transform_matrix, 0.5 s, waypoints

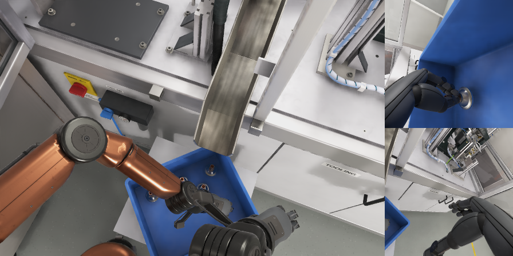R 555 50 1068, 0 0 -100, 100 0 0, 81, tips 13 -10 103, 18 89 104, 3 90 105, -11 90 102. L 561 144 684, 22 21 -95, -71 70 -1, 1, tips 13 -33 104, 19 -42 104, 6 -51 106, -8 -36 47. Camera 407 60 1650, 18 35 -92, 91 -41 2
right matrix: -0.001 1.000 -0.001 0.555 1.000 0.001 0.000 0.050 0.000 -0.001 -1.000 1.068; gripper: 0.081; thumb: 0.013 -0.010 0.103; index: 0.018 0.089 0.104; middle: 0.003 0.090 0.105; ring: -0.011 0.090 0.102
left matrix: -0.666 -0.714 0.217 0.561 -0.681 0.700 0.213 0.144 -0.304 -0.006 -0.953 0.684; gripper: 0.001; thumb: 0.013 -0.033 0.104; index: 0.019 -0.042 0.104; middle: 0.006 -0.051 0.106; ring: -0.008 -0.036 0.047

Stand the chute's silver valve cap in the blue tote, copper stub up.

right matrix: -0.001 1.000 0.000 0.555 1.000 0.001 0.000 0.050 0.000 0.000 -1.000 1.068
left matrix: -0.667 -0.712 0.219 0.561 -0.680 0.702 0.212 0.144 -0.305 -0.007 -0.952 0.677; gripper: 0.000; thumb: 0.010 -0.041 0.101; index: 0.019 -0.042 0.103; middle: 0.005 -0.043 0.102
